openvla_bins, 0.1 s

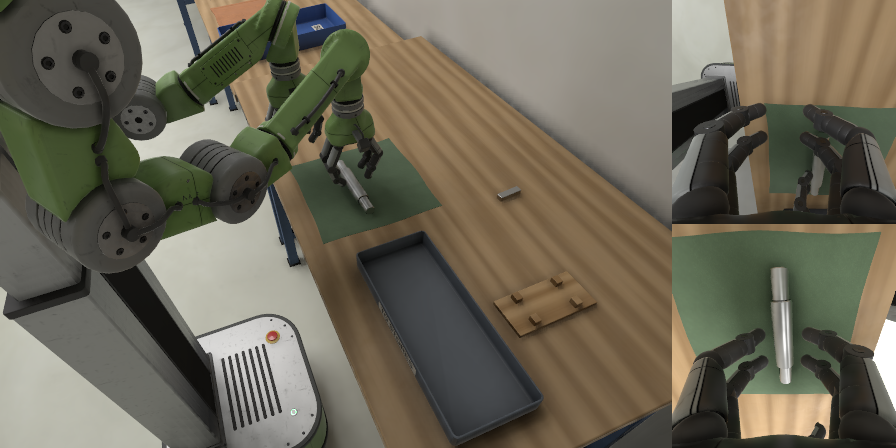R 34 -111 898, 8 68 73, -94 30 -18, 40, tips 18 -28 147, 18 28 146, -18 28 147, -18 -28 147. L -87 -198 959, 8 68 73, 94 -30 18, 40, tips 18 28 147, 18 -28 146, -18 -28 146, -18 28 146. Base. Camera 1498, -8 -68 -73

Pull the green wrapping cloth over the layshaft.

125 132 121 128 128 128 80 128 128 128 128 128 128 128 128 128 128 128 128 129 132 127 128 128 128 81 128 128 128 128 128 128 128 128 128 128 128 128 128 128 128
